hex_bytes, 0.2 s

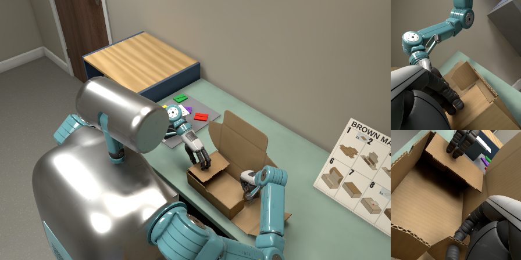R 188 1100 863, 0 100 1, -42 0 91, 0, tips 18 36 107, 19 50 107, 6 45 62. L 14 1064 971, 25 93 -28, -61 38 70, 38, tips 15 -18 125, 21 -70 126, 4 -73 126. Base. Camera 1146, 0 67 74, 100 0 0

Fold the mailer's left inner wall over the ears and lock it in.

800800800800800800FF48008008008008008008008008007F97EF81B82C81C814D8D80F77F7E480184E7E58018307ED800800800
